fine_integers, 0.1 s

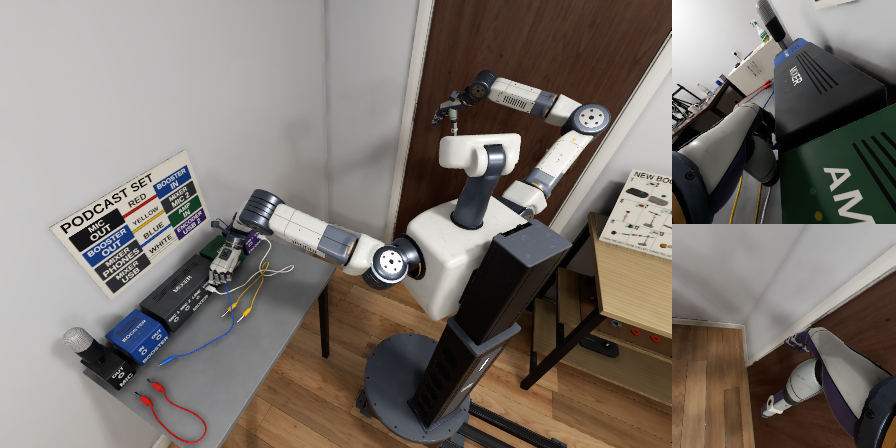R 516 -341 383, 0 0 -100, 100 0 0, 96, tips 15 -12 123, 21 106 124, 4 106 125, -13 107 122, -28 104 102. L 459 622 35, -11 22 -97, 65 -72 -24, 0, tips 16 -37 105, 19 -56 107, 6 -45 63, -11 -43 56, -22 -41 51. Base. Camera -332 563 939, 66 -33 -68, -45 -89 0
51629,-34076,38255,-22195,-22222,0,9600,1495,-1195,12309,2111,10564,12424,395,10618,12530,-1255,10668,12163,-2814,10436,10223,45883,62233,3533,-27037,-10261,420,0,1560,-3661,10521,1858,-5638,10745,643,-4534,6286,-1053,-4251,5618,-2199,-4134,5114,0,0,0

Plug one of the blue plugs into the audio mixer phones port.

51657,-34068,38240,-22194,-22221,5,9600,1493,-1193,12310,2112,10562,12425,393,10616,12531,-1256,10666,12164,-2814,10434,10224,45676,62065,3436,-27047,-10281,476,0,2096,-5072,9914,2258,-3946,9535,645,-4460,6257,-1074,-4275,5587,-2128,-4049,5178,0,0,0
